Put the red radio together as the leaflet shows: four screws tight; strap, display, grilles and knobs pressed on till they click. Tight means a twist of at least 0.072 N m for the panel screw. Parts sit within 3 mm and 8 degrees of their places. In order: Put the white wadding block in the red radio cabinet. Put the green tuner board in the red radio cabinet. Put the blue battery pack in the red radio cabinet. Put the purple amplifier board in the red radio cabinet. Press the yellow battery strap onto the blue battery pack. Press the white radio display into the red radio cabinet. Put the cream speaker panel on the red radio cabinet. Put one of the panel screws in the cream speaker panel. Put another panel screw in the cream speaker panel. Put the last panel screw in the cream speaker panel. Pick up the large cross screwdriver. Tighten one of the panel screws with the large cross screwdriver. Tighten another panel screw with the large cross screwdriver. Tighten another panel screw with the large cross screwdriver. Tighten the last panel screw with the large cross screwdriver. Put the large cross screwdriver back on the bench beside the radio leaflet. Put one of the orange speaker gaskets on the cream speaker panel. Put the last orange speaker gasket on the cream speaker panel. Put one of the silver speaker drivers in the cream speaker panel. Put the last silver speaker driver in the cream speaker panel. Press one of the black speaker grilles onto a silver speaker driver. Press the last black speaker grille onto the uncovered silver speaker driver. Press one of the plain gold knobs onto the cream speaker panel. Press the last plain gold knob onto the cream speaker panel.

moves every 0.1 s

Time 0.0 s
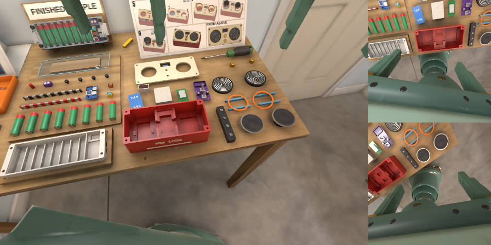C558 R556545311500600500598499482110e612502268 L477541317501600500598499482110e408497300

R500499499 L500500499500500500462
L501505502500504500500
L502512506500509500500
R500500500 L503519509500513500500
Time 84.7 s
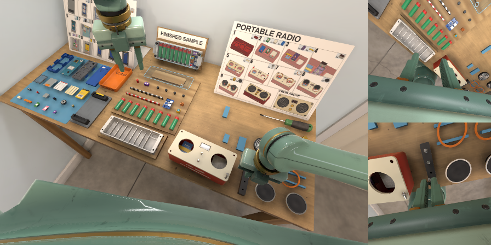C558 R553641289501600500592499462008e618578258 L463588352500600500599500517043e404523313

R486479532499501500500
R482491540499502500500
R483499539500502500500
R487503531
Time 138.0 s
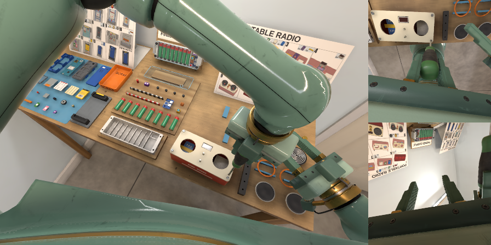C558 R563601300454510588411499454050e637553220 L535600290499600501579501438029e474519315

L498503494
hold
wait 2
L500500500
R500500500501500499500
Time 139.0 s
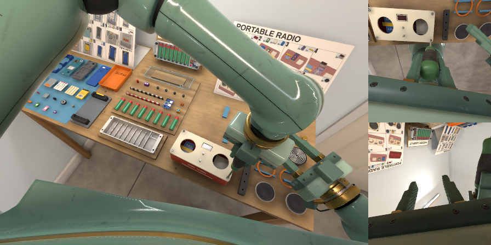C558 R562602299449508585416513448050e637553220 L535603290500600500579500439029e474521315

R496506497509491487500 L500506500500508500500
R496506497509491487500 L500506500501518500500
R496506497509491487500 L500506500500533501500
R497506497509491487500 L501506500500547501500
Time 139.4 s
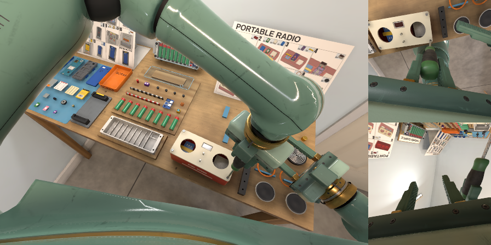C558 R560605298439508579428536441050e637554221 L536603290500600500559500419029e474524316

R497507497508491487500 L500505500500553500500
R496507497508491487500 L500505500500554500500e495525505
R496506497509491487500 L500505499500554501500e496526504
R497506497509491487500 L500505499500554501500
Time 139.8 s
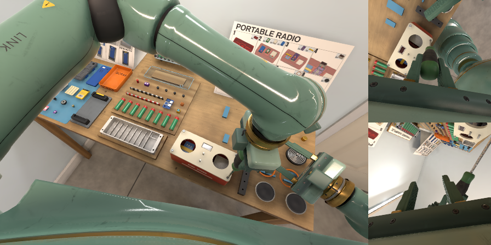C558 R559608296430511571446557438050e637554222 L536603289500600500482500402029e473533318

R497506496509491487500 L500505499500554500500
R496507497509491487500 L499505499500554500500
R496507497509491487500 L499505499500554500500
R497507497509491487500 L499505499500555500500e498525499
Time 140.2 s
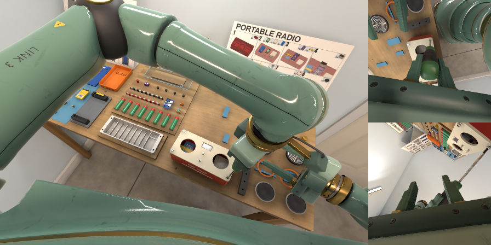C558 R557611295424516562468574441050e637553223 L536603289500600500416500446029e471540319

R497507497508491487500 L499505499500554501500e499526498
R497507496508491487500 L499504500500554500500e498524498
R497507497509491487500 L498504500500554500500e497523498
R497508497509491487500 L498504500500554500500e497522497
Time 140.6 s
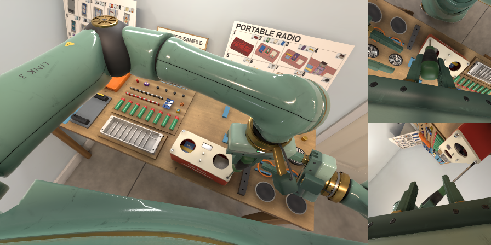C558 R556614293420524554492586449050e637553224 L536603289500600500403500524029e471549318

R496508497509491487500 L498504500500555500500e498522496
R496509498509491487500 L498504500500554500500e498522495
R495510498509491487500 L498504501501554500500e498521495
R494510499509491487500e500499511 L498504501501555500500e499522494
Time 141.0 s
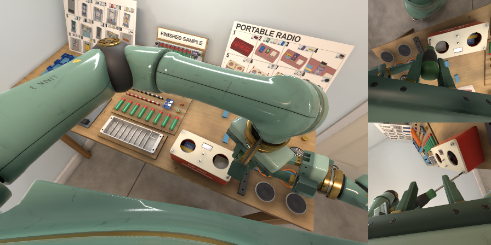C558 R555619292418533547516591463050e637554226 L535603288500600500452500588029e470557316

R492511499508491487500e500499515 L499504502501554500500e499523493
R490512501508492488500e498500518 L499504502500550501500e500521492
R484516505506494491500e496508522 L499504502500532500500
R480518509504496494500e493516524
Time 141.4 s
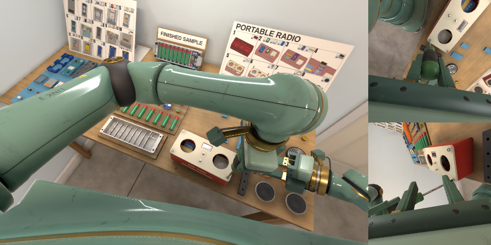C558 R550624293419542542535591477050e636555235 L535604289500600500517500599029e470565314

R477519510502498497500e490521523 L499503501501502500500
R477518511e489523520
R481517510
R485517508
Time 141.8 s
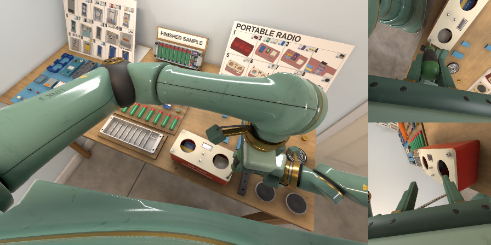C558 R540632297419543541538590479050e632564243 L535603289500600500519500598029e470565314

R492515504
R498513501
hold
R501503500
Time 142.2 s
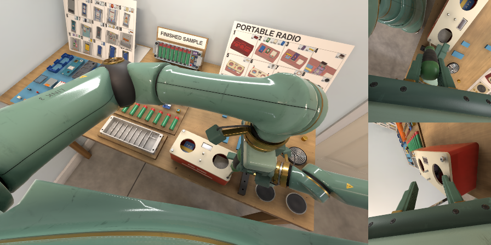C558 R538637299419543541537590480049e629569245 L535603289500600500519500598029e470565314

hold
hold
L500498501
L500494501500496500500
L500493501500478500500
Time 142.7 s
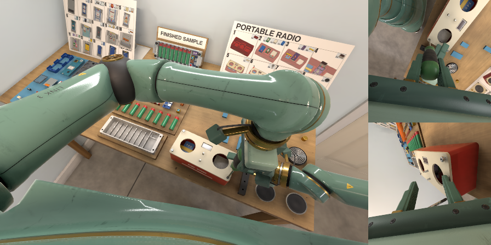C558 R538637299419542541537591480049e629569244 L535602289500600500512500599029e470563314

R501503500499500499500 L500497500500458500500
L499499500500449500500e499481506
L499499501500448500500
L500500501500448500500
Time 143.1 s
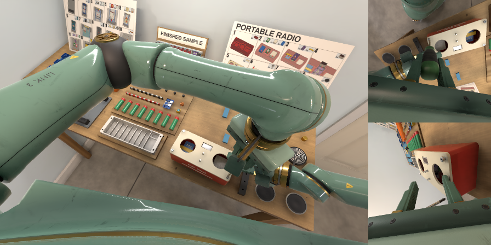C558 R538637299419543541538590480049e629569245 L535602289500600501439499579029e470555317

L500500501500448500500
L500499500500448500500e500483503
L500499500500448500500
L500500500500448500500
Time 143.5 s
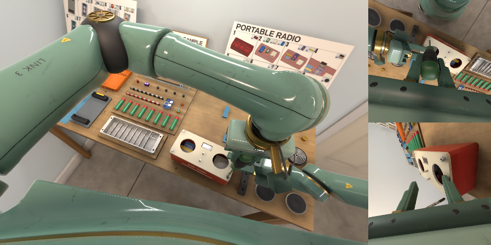C558 R538637299419543541538590480049e629569245 L535602289499600501401499512029e470547319

L500500501500447500500
L500500501500448499500
L499500501500448499500e500483501
L499499500500448500500
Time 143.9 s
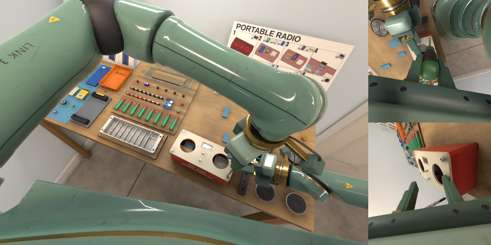C558 R538637299419543541538590480049e629569245 L535602289500600501422501437029e471538319

L500499501499447500500
L500499501500447500500
L499500500500448500500
L500500500500448500500e503484497
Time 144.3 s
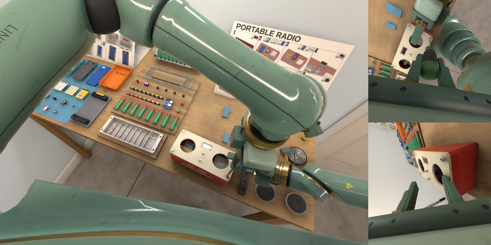C558 R538637299419543541538590480049e629569245 L535602289499600501492501400029e472528318

L500500501500447500500
L500499501500448500500
L499499500500448499500
L499500500500447499500
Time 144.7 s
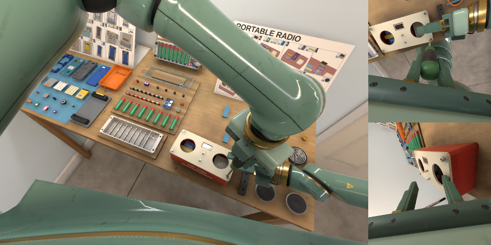C558 R538637299419543541538590480049e630569245 L535601289500600501566501425029e474520315

L500500501500448500500
L500499501500448500500
L500499501500452500500
L499500501500470500500
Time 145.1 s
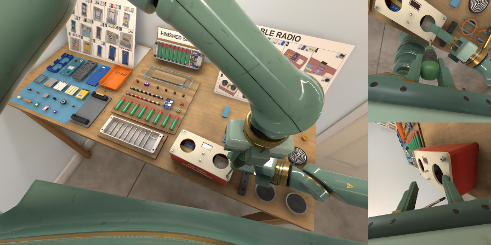C558 R538637299419543541538590480049e629569245 L535601290499600501599501489029e477511311

L499500500500490500500
hold
L500499500
L500499500500500500500
hold
L502500500
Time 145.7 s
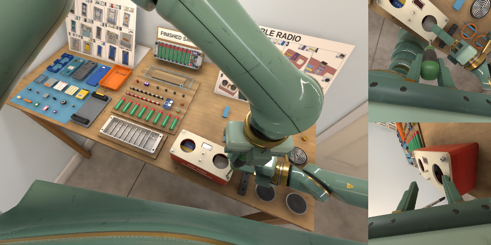C558 R538637299419543541538590480049e630569245 L535601289500600501600501493029e477510310

L504499498
L504499497
L502501499
L500504500
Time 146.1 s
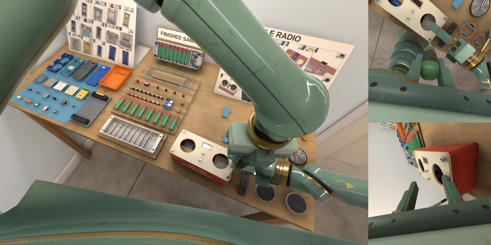C558 R538637299419543541538590480049e630569245 L536601289499600501600501493029e479510310

L500507500
L500507500500504500500
L500505500500512500500
L500505501499526500500
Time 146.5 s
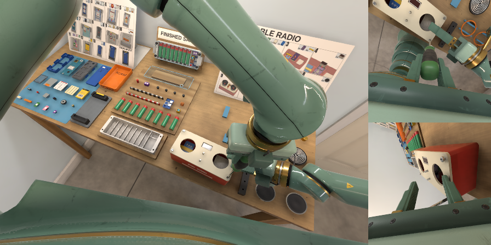C558 R538637299419543541538590480049e630569245 L536603289500600501599501485029e479511310

L500505501499542500500
L500505501499551500500
L500505500499554500500
L501505500499555500500
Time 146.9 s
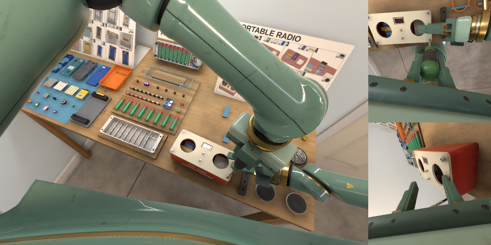C558 R538637299419543541538590480049e630569245 L536603289499600501565501424029e476519314

L501505500499555500500
L501505500499555500500
L500505500499555499500e493528507
L500505500499555499500e493528506
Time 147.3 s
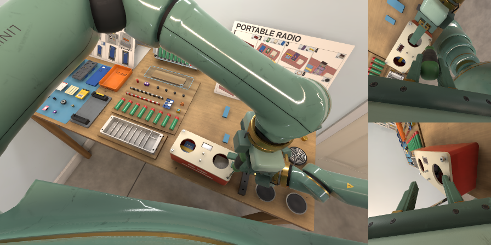C558 R538637299419543541538590480049e630569245 L536603289499600501487501401029e474529317

L501505500499555499500e495526504
L501505500499555500500e495525503
L501504500500555499500e495525502
L500504500499555499500e496525501
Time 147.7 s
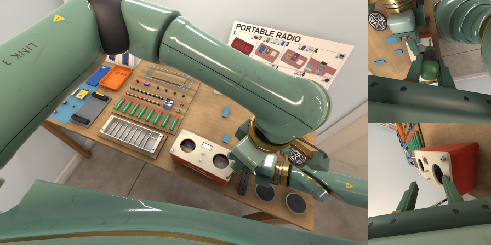C558 R538637299419543541538590480049e629569245 L536603289498600501418499443029e473538318

L501504501499555499500e495524501
L501504501499554499500e495524500
L501504500500555499500e495524499
L501504500500555498500e496525498
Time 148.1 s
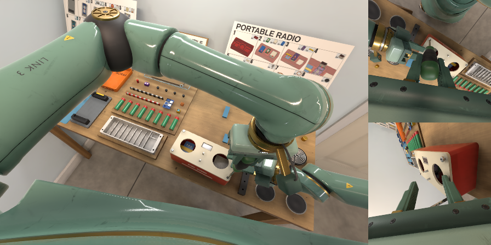C558 R538637299419543541538590480049e630569245 L536603289498600501402498521029e472546318

L501504501499555498500e495525498
L501504501499555498500e495525497
L501504500500555498500e496525496
L501503500500555498500e497525495
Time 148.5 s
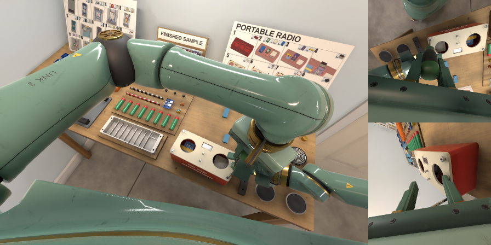C558 R538637299419543541538590480049e630569245 L536603289498600501450498586029e472554317

L501503501499555498500
L501500501499542498500
L501495500500521498500
L502493500500494498500
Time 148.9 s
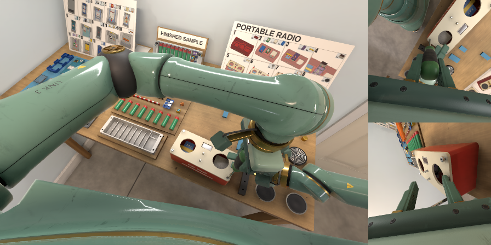C558 R538637298419543541538590480049e630569245 L536603289499600501506499600029e471559315

L501495500500467499500e499488504
L499499501500453500500e500484504
L499500501500449500500
L500500500500448500500
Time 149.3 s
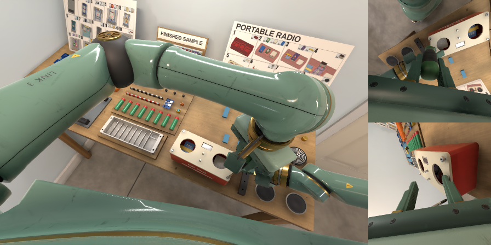C558 R538637299419543541538590480049e629569245 L536602289500600501447499585029e471553317

L500500500500447500500
L500500500500447500500e502482502
L500499501500448500500
L500499501500447500500
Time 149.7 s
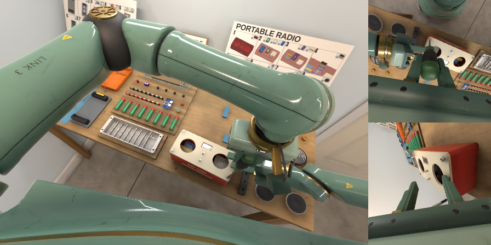C558 R538637299419543541538590480049e629569245 L536602289499600501402499520029e472544318

L499500500500447500500
L499500500500447499500
L500499500500448499500e500484500
L500499500499448500500
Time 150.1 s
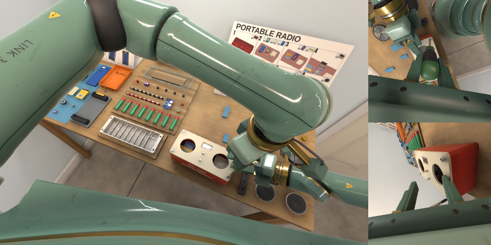C558 R538637299419543541538590480049e629569245 L536602289500600501418501443029e472535318

L499500500499448500500
L499500501500448500500
L500500501500447500500
L500500501500448500500
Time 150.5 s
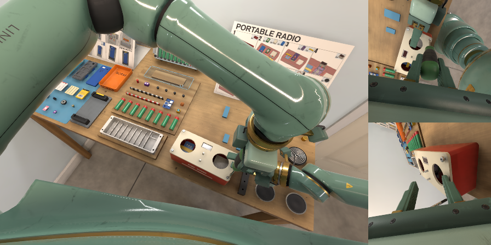C558 R538637299419543541538590480049e629569245 L536602289500600501484501401029e474526317

L500499500500447500500
L499499500500447500500
L499500501500448500500
L499500500500448500500
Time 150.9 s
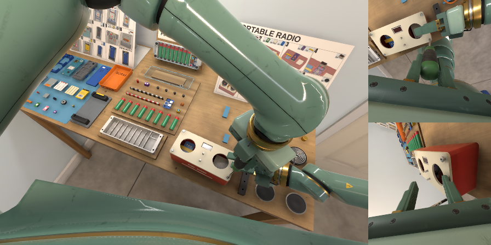C558 R538637299419543541538590480049e629569245 L536602289499600501560501420029e476517314

L500500500500448500500
L500500501500447500500
L499499501501447500500
L499499501501459500500
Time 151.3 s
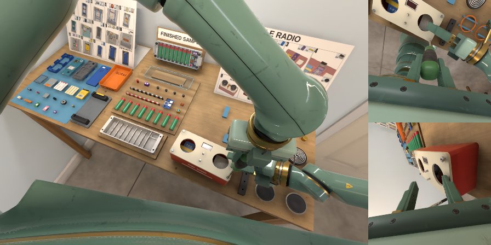C558 R538637299419543541538590480049e629569245 L536602289499600501599501487029e480508308

L500499500500481500500
L500500500500496500500
hold
hold
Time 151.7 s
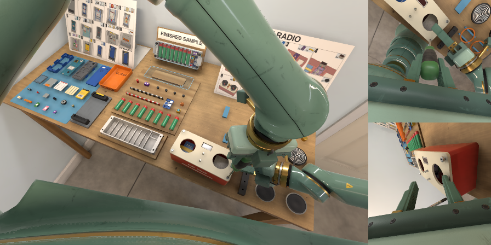C558 R538637299419543541538590480049e629569245 L536602289499600501600501505029e481506306

L500501500
L500502499
L500505499e499509505
L500507499500504500500e497515509
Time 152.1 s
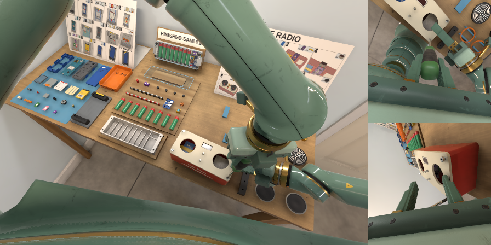C558 R538637299419543541538590480049e629569245 L536603288499600501600501504029e481507307

L500505500499522500500e493521513
L500505501499542500500
L500505501499550500500
L500505500499552500500
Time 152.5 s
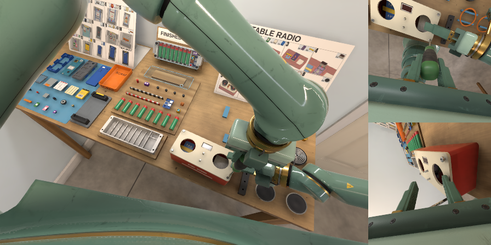C558 R538637299419543541538590480049e630569245 L536603288499600501589501454029e478515312

L500505500499553500500
L500505500499553500500
L500505501499553500500
L500505501499553500500
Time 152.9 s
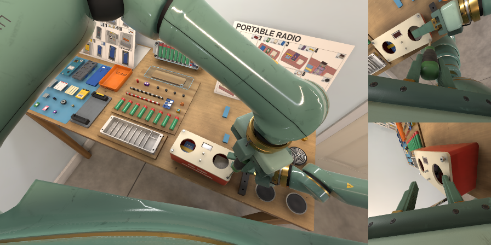C558 R538637299419543541538590480049e630569245 L536603289499600501530502405029e475523316

L501505501499553500500
L501505501499553500500e493526506
L501505500499553500500e494527505
L501505500499553499500e496526503
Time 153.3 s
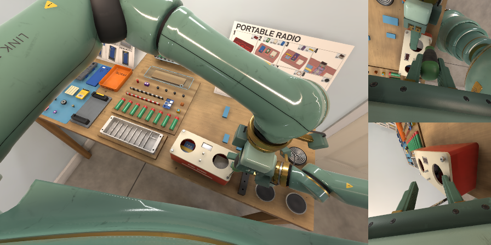C558 R538637299419543541538590480049e630569245 L536603289499600501453500412029e474533318

L501504500499553499500e494524503
L501504500499553499500e494525502
L501504500499552499500
L501504501499552499500
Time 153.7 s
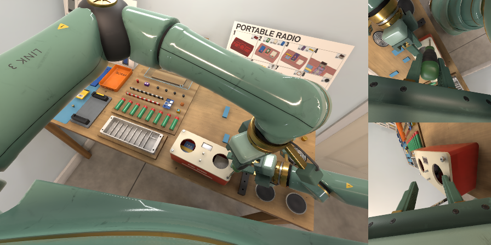C558 R538637299419543541538590480049e630569245 L536603289498600501404499472029e473541318

L501504500499553499500
L501504500500553499500
L501504500500552498500e496526498
L501504501499553498500e496527497
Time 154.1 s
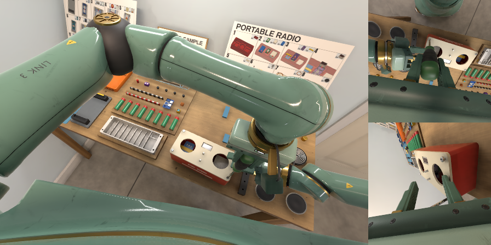C558 R538637299419543541538590480049e630569245 L536604289498600501412498548029e472548318

L502504501499553498500e496525496
L502504500500553498500e497524495
L502503499500553498500e497525495
L502502500499549498500
